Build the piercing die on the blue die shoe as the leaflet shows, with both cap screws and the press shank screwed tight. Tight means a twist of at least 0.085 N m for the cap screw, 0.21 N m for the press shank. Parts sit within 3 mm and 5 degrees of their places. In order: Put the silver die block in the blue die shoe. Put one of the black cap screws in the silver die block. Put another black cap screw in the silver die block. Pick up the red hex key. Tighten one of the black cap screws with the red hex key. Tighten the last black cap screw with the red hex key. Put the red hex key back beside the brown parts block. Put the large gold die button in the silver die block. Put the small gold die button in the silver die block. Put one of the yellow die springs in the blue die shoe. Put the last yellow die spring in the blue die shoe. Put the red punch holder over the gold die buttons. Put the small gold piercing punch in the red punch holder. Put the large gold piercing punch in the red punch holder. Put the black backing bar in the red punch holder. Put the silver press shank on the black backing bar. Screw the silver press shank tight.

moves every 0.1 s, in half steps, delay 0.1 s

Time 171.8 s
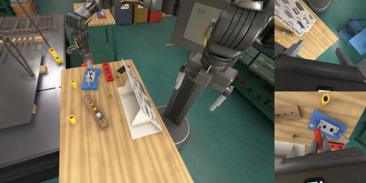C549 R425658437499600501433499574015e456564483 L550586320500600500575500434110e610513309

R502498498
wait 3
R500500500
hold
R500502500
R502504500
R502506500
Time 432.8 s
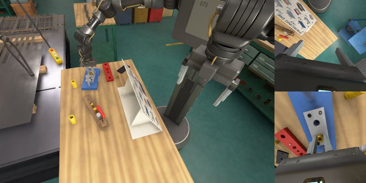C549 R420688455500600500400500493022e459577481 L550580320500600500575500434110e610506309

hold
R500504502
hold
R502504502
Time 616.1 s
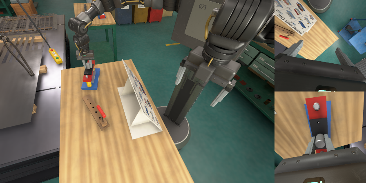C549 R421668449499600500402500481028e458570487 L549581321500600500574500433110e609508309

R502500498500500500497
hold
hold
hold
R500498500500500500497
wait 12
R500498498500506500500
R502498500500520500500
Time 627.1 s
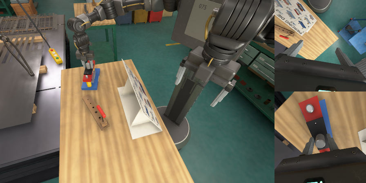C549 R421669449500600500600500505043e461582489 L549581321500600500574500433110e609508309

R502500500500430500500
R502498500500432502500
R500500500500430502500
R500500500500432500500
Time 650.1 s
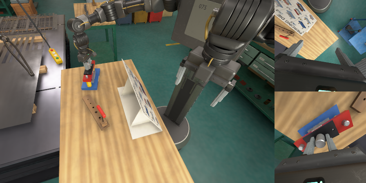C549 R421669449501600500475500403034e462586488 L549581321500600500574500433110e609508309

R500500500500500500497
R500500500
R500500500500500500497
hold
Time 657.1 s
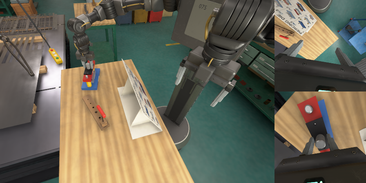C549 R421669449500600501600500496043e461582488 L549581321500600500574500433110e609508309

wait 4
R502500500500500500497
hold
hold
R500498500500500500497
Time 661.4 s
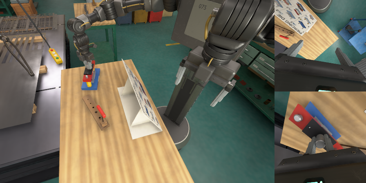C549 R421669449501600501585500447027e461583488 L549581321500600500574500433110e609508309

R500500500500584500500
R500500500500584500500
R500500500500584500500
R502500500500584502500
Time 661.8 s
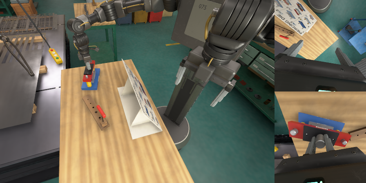C549 R421669449501600501544500410027e462585488 L549581321500600500574500433110e609508309

R500500500500582500500
R500500500500582500500
R500500500500584500500
R502500500500584502500
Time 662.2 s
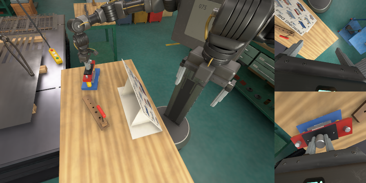C549 R421669449501600500490500401027e462587488 L549581321500600500574500433110e609508309

R500500500500570500500
R500500500500540500500
hold
hold
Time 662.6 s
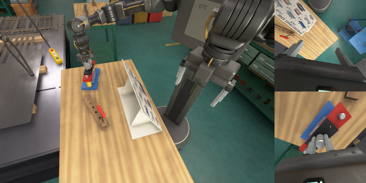C549 R421669449501600500447500415027e463588488 L549581321500600500574500433110e609508309

R500500500500500500500
R500500500500500500516
hold
hold
hold
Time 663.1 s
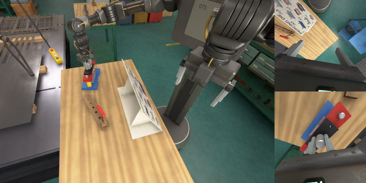C549 R421669449501600500446500416036e463588488 L549581321500600500574500433110e609508309

hold
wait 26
R500500500500516500500e496490503
R500500500500528500500
R498500500500526500500
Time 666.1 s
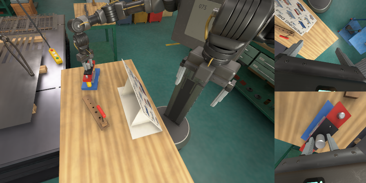C549 R421670449501600500444500417043e463588488 L549581321500600500574500433110e609508309

hold
hold
hold
R502500500500500500497
hold
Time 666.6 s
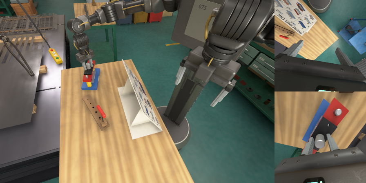C549 R420670449501600500435500424043e462587488 L549581321500600500574500433110e609508309

hold
R500498500500500500497
hold
R500498500500500500497
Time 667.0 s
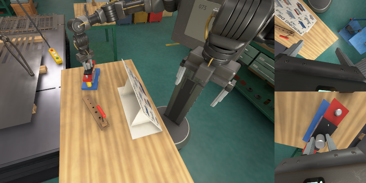C549 R421670449501600500435500424037e462587488 L549581321500600500574500433110e609508309

hold
R500500500500500500497
hold
R500500500500500500497
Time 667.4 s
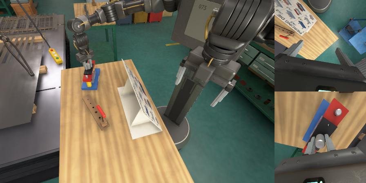C549 R421669449501600500435500424031e462587488 L549581321500600500574500433110e609508309

hold
R500500500500500500497
hold
R500500500500500500497
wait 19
R498500500500502500500
hold
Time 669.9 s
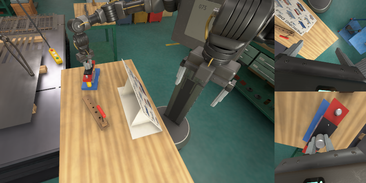C549 R421670449501600500435500424028e462587488 L549581321500600500574500433110e609508309

R498502500
hold
hold
R496502501500502500500
hold
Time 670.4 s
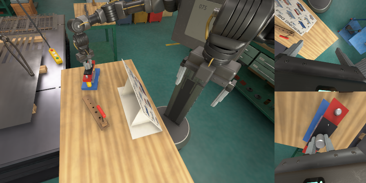C549 R421670449501600500434500425028e462587488 L549581321500600500574500433110e609508309

hold
hold
hold
hold
R498502500500500500500
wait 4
R500500500500500500515
hold
hold
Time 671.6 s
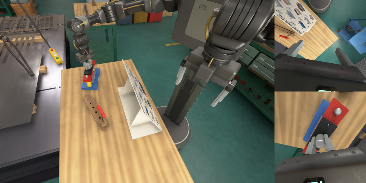C549 R420670449501600500434501425028e462587488 L549581321500600500574500433110e609508309

hold
hold
hold
R500500500
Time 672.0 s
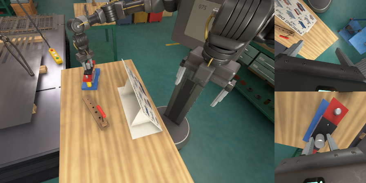C549 R420670449501600500434501425043e462587488 L549581321500600500574500433110e609508309

hold
hold
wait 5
R500500500500492500500
R502500500500472500500
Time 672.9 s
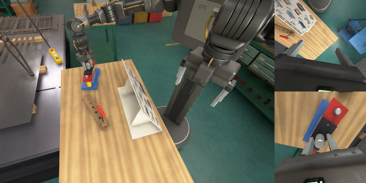C549 R420670449501600500434501425043e462587488 L549581321500600500574500433110e609508309

R502500500500454500500
R502498500500442500500
R502498502500442500500
R502498502500442500500
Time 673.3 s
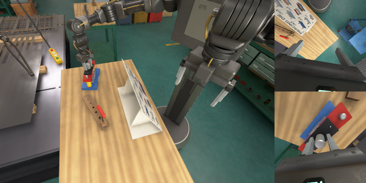C549 R420670449501600500455501411043e462587488 L549581321500600500574500433110e609508309

R502500500500442500500
R500500498500440500500
R500500500500442500500
R500500500500442500500
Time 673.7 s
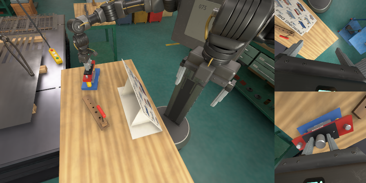C549 R421670449501600501493501400043e462586488 L549581321500600500574500433110e609508309

R502500500500442500500
R502498500500442500500
R500498500500442500500
R500498500500442500500
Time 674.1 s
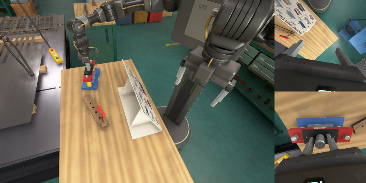C549 R421670449501600501532501405043e461585488 L549581321500600500574500433110e609508309

R500500500500442500500
R500500500502450500500
R498500500500470500500
R500500500500488500500
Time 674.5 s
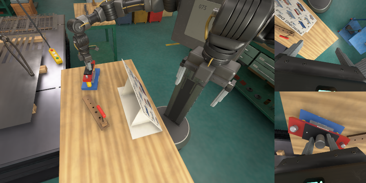C549 R421670449501600502564501423043e461584488 L549581321500600500574500433110e609508309

hold
hold
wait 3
R500498500500500500497
hold
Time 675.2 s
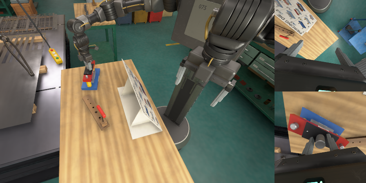C549 R421670449501600502568501427043e461584488 L549581321500600500574500433110e609508309

hold
R500500500500500500497
hold
R500500500500500500497
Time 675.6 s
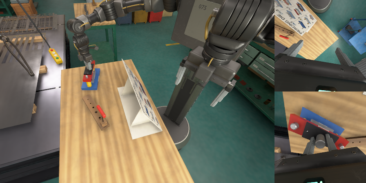C549 R421670449501600502568501427037e461584488 L549581321500600500574500433110e609508309

hold
R500500500500500500497
hold
R502500500500500500497
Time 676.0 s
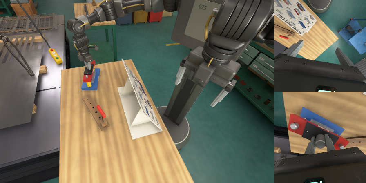C549 R421670449501600502568501427031e461584487 L549581321500600500574500433110e609508309

hold
R500500500500500500497
hold
R500498500500500502497
hold
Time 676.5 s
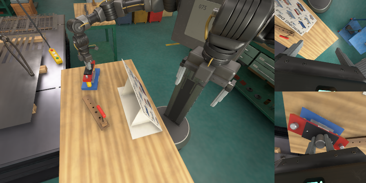C549 R421670449501600501568500427028e461584487 L549581321500600500574500433110e609508309

hold
hold
R500500500500500500500
hold
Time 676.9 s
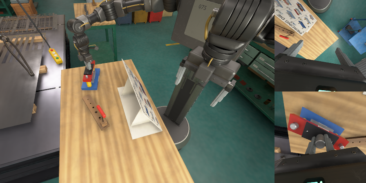C549 R421670449501600501568501427028e461584488 L549581321500600500574500433110e609508309

hold
hold
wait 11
R500498500500512500500
R500500500500544500500
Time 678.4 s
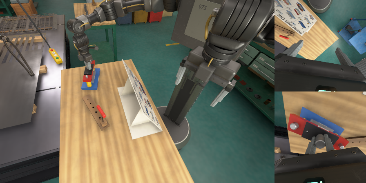C549 R421670449501600501568500427028e461584488 L549581321500600500574500433110e609508309

R500500500500572500500
R500500500500586500500
R502498500500588500500
R502498500500588500500
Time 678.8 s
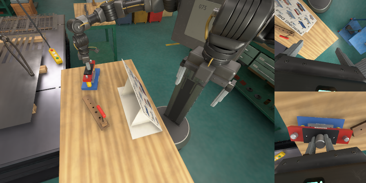C549 R421670449502600501529500404028e461585487 L549581321500600500574500433110e609508309

R502498500500590500500
R502498500500588500500
R502498500500588500500
R502498500500576500500
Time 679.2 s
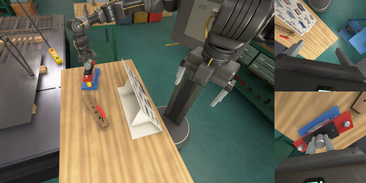C549 R421670449502600500470500405028e462587488 L549581321500600500574500433110e609508309

R500498500500546500500
hold
R502498500500502500497
hold
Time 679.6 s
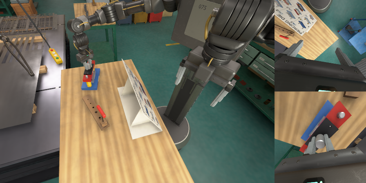C549 R421670449501600499445500416028e463588488 L549581321500600500574500433110e609508309

hold
hold
hold
R500498500500500500515
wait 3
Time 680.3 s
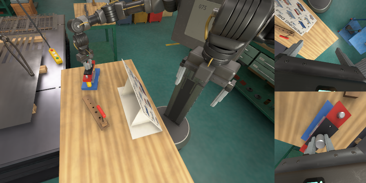C549 R421670449502600499445500417036e463588488 L549581321500600500574500433110e609508309

hold
hold
hold
R502500500
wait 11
R500498500500500502496e499492504
R500498500501492504500
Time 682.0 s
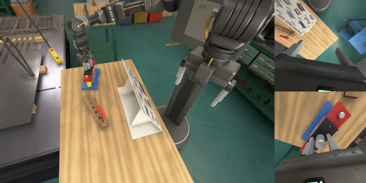C549 R421670449502600499445500417043e463588488 L549581321500600500574500433110e609508309

R500498500500456502500e491468508
R500500500500416500500e488460502
R498498502500390500500
R500498500500386500500
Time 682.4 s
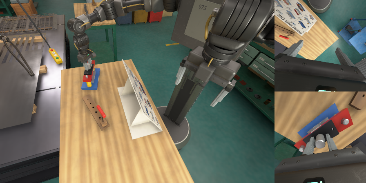C549 R421670449500600500478500403039e461583489 L549581321500600500574500433110e609509309

R502500500500384500500
R500500500500384500500
R502500500500384500500
R500498500498382500500e496482501
